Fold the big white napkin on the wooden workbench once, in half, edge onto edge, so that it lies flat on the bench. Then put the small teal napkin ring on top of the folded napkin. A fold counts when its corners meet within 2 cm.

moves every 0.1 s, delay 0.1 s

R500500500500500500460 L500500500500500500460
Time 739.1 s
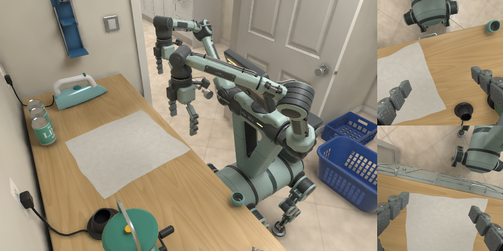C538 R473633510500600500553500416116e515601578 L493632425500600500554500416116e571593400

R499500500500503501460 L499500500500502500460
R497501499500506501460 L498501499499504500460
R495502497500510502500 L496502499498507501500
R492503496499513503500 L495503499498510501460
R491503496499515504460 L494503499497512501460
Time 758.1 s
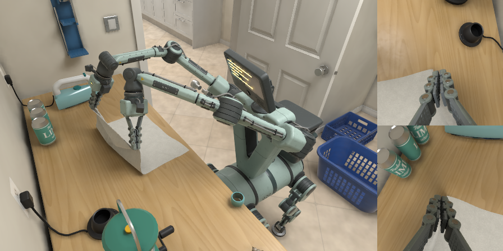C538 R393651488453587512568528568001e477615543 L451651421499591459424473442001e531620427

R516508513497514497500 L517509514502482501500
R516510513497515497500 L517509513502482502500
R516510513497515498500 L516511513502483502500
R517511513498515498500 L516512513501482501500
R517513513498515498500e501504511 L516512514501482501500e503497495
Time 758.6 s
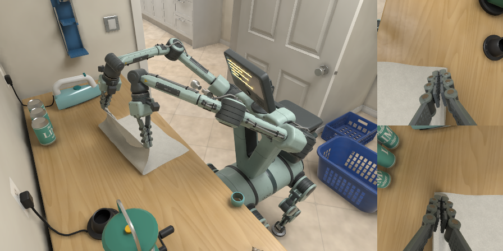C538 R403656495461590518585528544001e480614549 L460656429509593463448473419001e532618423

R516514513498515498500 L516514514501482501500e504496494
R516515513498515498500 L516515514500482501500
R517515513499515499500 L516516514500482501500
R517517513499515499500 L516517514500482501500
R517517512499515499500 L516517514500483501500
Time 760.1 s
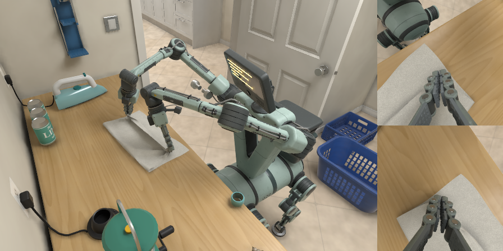C538 R423677510479592532595527486001e481619562 L478676446527593474516469406001e534619416

R502502503 L504502502
R506503505 L508503504
R508503506 L511503506
R508503507 L511503506
R507503506 L509503505
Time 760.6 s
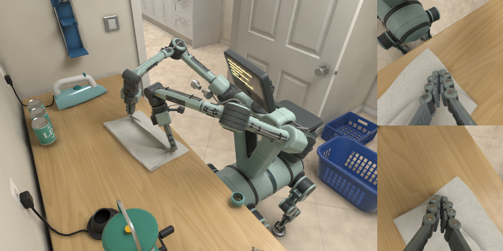C538 R425678512478592532595527486001e482620565 L482678448527593474515469406001e534618415

R505502504500499500500 L506503504
R502502503 L504502502
R500501502
hold
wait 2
R499500500501501500525 L500500499500500500525
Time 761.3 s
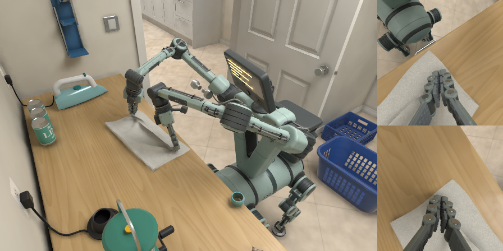C538 R427679514478592532595527487001e484621568 L484679450527593474515469406001e535617414

hold
R500500500
hold
hold
hold
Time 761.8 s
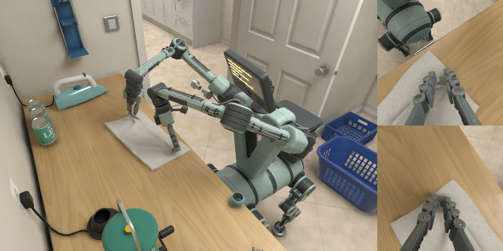C538 R427679514478592533595527486020e483620567 L484679449527593474515469406025e535617414

hold
hold
R500497499 L499496500
R500491498 L498490501
R499484494499500499500 L495484500501501500500e502495506
R498480488497499498500 L489481498504503500500e501496505
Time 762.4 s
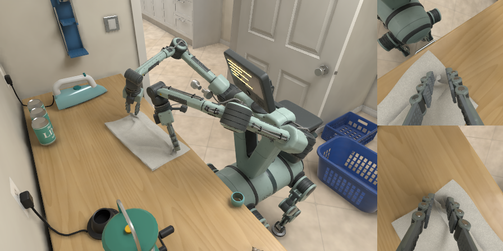C538 R427677513478592533595527486026e484620566 L484677449527593474515469406026e535617414

R494485481496499495500 L481485494507505501500
R489495475495499493500 L474495491510508502500
R487502474495498492500 L473503489510508502500
R489505481495498494500 L480505491509506502500
R494504490496499496500e493506493 L489504494506504502500
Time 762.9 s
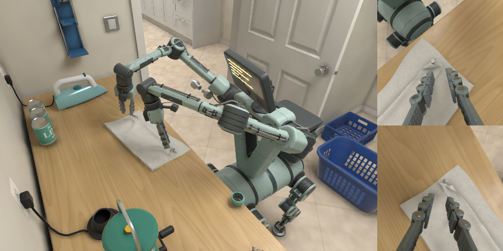C538 R423671503488596526598516487026e480617556 L473671446523596485506483402026e533620414

R498501497
L499500500500501501500
R500500500
hold
R500504500498500501480 L499503499499500502480
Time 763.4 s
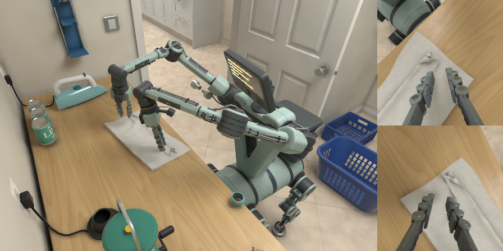C538 R421672500491597522598512487026e478618554 L470672444521597489502489401026e533622412

R501509500495499501500 L496509498499500505500
R502514500493499502500 L495515498499500507500
R502518499492499502500 L494520497500500508500e506498487
R504517503493499501500 L500518500500500507500
R507511511496500501500 L512510505500500504500
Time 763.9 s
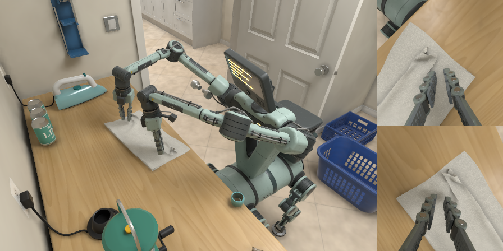C538 R422678500489599513598513487011e479622561 L468678443511599488503487401011e535621408

R509505517498500501500 L520503508500500502500
R510502520 L523500509
R510501521e507512521 L523500510
R510500521500500499500 L524500510
R509500521 L524499509e510491495
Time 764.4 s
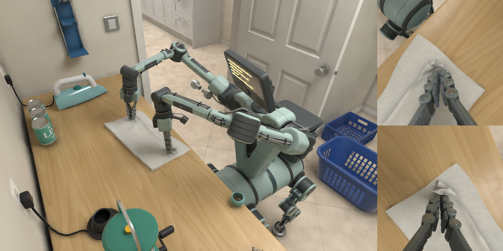C538 R427681509487599508598514487003e483628573 L478681447506599487503487401003e540618402

R510500520 L524500509e509491497
R510500521 L523500509e508492496
R509500521 L523500510
R509498519 L522498509
R508493515 L520495508
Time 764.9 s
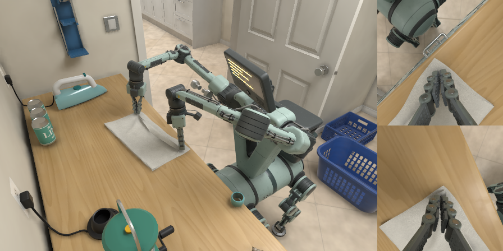C538 R432681520488599508598513487003e488635584 L491681453506599488503487401003e545613399

R506487509 L514489506
R503481503 L506481504
R501479499 L500478501
R500481499 L499480500e505492506
R500487499e504487496 L499486500
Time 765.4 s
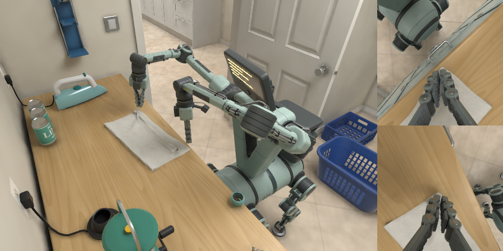C538 R435674525488599508598513487003e490635586 L497674456507599488503487401003e548609399

hold
hold
hold
hold
L500500500
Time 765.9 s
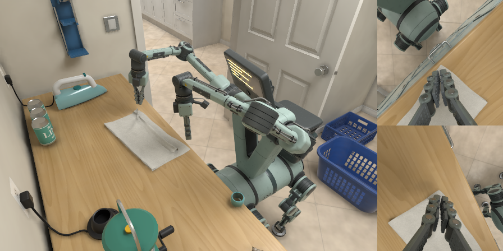C538 R435670524488599508598513487003e491631585 L497670456507599488503487401003e550608400

R499500498500501500540 L498500500500498500540
R499500496499504499540 L496500500500495501540
R499500490498507499540e501487493 L489501500501492502540
R498502481497508498540e499481486 L479502500502489503540
R496503473497508498540 L472504500503488503540
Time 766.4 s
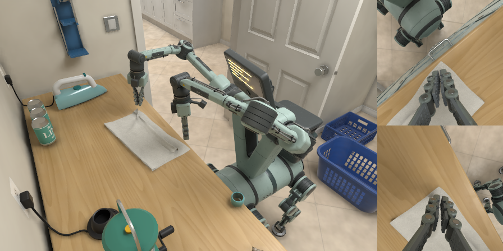C538 R434670521490599507597511479007e491628583 L493670456506599489513489401004e549608401

R495506469497508498540 L467506500502488503540
R496506468497508498540 L465507501502489503540
R496507468498508498540 L465507501502490503540
R496507467498508499537 L465507500502490503537e485510515
R496508467497508499500 L465508500502489502500e485510516
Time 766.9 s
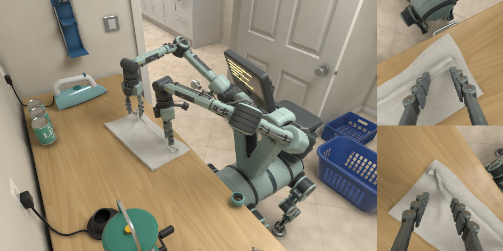C538 R432674503495600504593506464052e486619570 L474674456504600495534494406043e541613407

R497508471497508498500e493490477 L469509501502489502500e486511514
R497508476497508498500e501482475 L475509501502489503500
R498507484498507498500e507479477 L483507500502490503500
R499504492498505499500e507484485 L491504500502492502500
R499502497498503500500e505491494 L496503500501495502500
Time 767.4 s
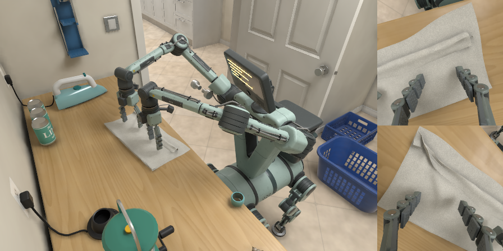C538 R431678490500600501587501451080e485611556 L461678456501600499553499415074e534619414

R500501500499502500500
hold
hold
hold
R500504500 L500504500
R500508501 L501508501
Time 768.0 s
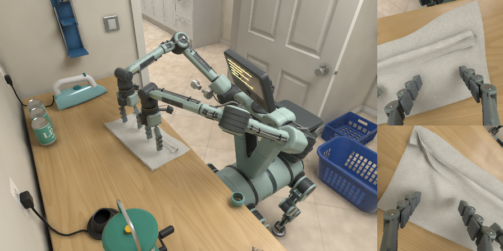C538 R431679490500600500586500448080e486609554 L460679456500600500555500417080e534619413

R502510504501499500500 L504510502
R505509506e503499504 L507509504500501499500
R508505508e506497507 L510505505
R509502510e508496509 L512502506
R509500511e508497510 L513500506
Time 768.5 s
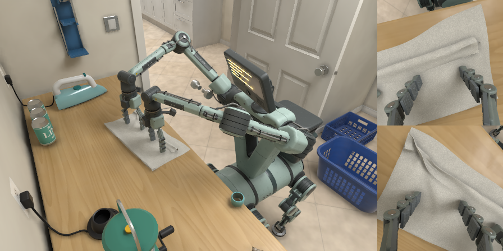C538 R433683493499600501586501449080e487609557 L464683458501600499555499416080e534620412

R509500511e508497510 L513499506
R508500510e508497509 L513499506
R508499509e508498508 L512500506
R507500509500500499500e507499507 L510500505
R505500507 L508500504
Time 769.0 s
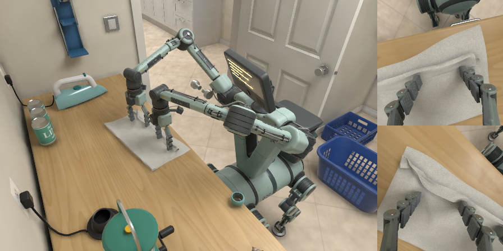C538 R438683499499600500586501449080e492607562 L471683461500600500554499416080e537617409

R503500504
L501500500
hold
hold
R503500503 L504500502
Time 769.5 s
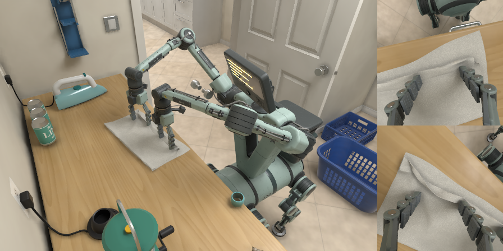C538 R439683501500600500586500449080e493607564 L472683462501600500554499416080e538616409

R506500507 L508500504
R508500509e508498508 L512500506
R509500510e510497509 L513500506
R509500511e510498510 L513500506501499500500
R509501512e510499511 L513500507
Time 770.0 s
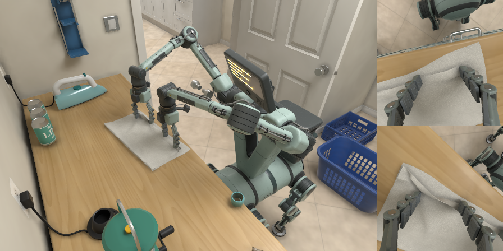C538 R443683505500600500586500449080e497606568 L478683464500600500555500416080e540614408

R509500511 L514500507500500500500
R509500511 L514500506
R510500511 L513500506
R510500511 L513500506e506493500
R509500511e511500509 L513501506
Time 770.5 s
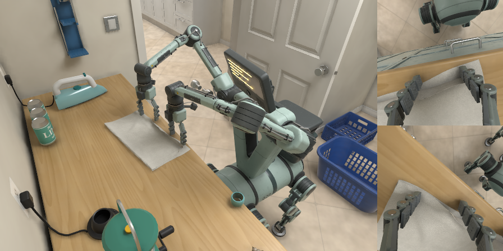C538 R448683511500600500586500449080e502607574 L485683468500600500555500417080e543611407

R509499510e511499508 L513500506500500500500
R507495508500501500500 L510495505
R505491506 L507490504
R504488504 L505487503
R502486503 L503486501
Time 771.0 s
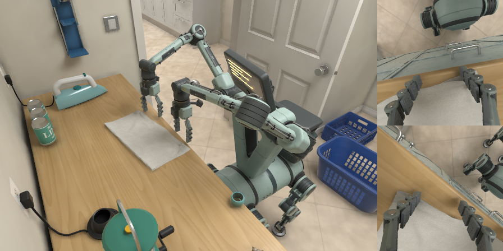C538 R452680516500600500586500448080e507607579 L491680471500600500555500417080e546608407

R500485501 L501486500
R500487500 L501487500
R500493500 L501492500
hold
R500500500
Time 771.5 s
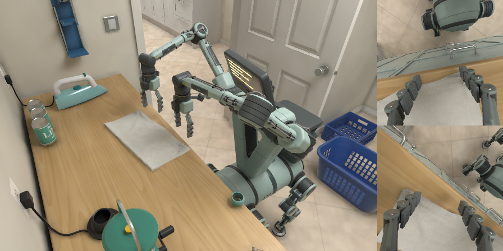C538 R452674516500600500586500448080e509606579 L491674471500600500555500417080e547606407

hold
L499501500500499500500
L495502499500497500500
L490504498500495500500
L485505497500494500500
L481506497500493500500e493503508
